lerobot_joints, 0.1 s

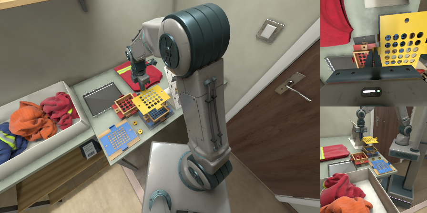R joints -41 24 -3 104 2 52 83, 444 305 177, 0 0 -100, -72 -69 0, 3. Torso joints 506. Base. Head 6 57. Camera -8 156 703, 54 5 -84, 10 -100 0
{"j1.pos": -40.6, "j2.pos": 24.4, "j3.pos": -2.7, "j4.pos": 103.6, "j5.pos": 1.6, "j6.pos": 51.8, "j7.pos": 83.4, "grip.pos": 3, "t1.pos": 505.5, "forward.pos": 0.0, "left.pos": 0.0, "turn_left.pos": 0.0, "pan.pos": 5.7, "tilt.pos": 57.3}

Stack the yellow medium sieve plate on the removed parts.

{"j1.pos": -43.5, "j2.pos": 29.0, "j3.pos": -2.2, "j4.pos": 95.9, "j5.pos": 1.4, "j6.pos": 55.1, "j7.pos": 87.0, "grip.pos": 0, "t1.pos": 505.5, "forward.pos": 0.0, "left.pos": 0.0, "turn_left.pos": 0.0, "pan.pos": 5.6, "tilt.pos": 57.3}
